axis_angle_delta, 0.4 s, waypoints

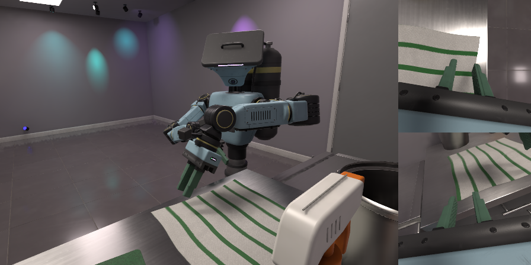R 415 310 964, 20 91 -35, 98 -22 1, 30. L 620 393 968, 52 -9 -85, -19 -98 0, 30. Camera 913 849 1262, -59 -77 -25, -79 61 -3

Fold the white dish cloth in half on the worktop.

right position: 1.6 6.2 -2.6
left position: 6.0 -1.1 -3.4; rotation: 0.13 0.81 0.58 0.9
